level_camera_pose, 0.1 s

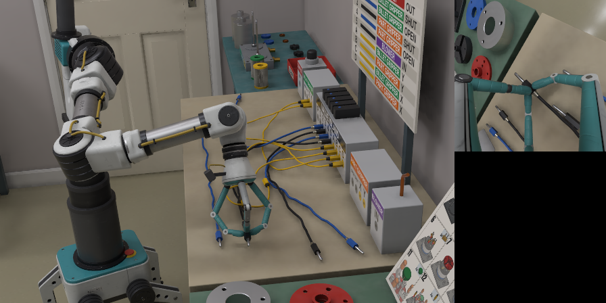R -5 850 1211, 9 84 -54, -13 54 83, 7, tips 0 -4 158, 12 4 166, -12 2 166. Base. Camera 877, -3 45 89, 100 6 0
R499713553509584446487554583007t500500500i500500500m500500500 B500500500

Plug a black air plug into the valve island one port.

R493707559510581443487558580000t500501500i489495493m512496493
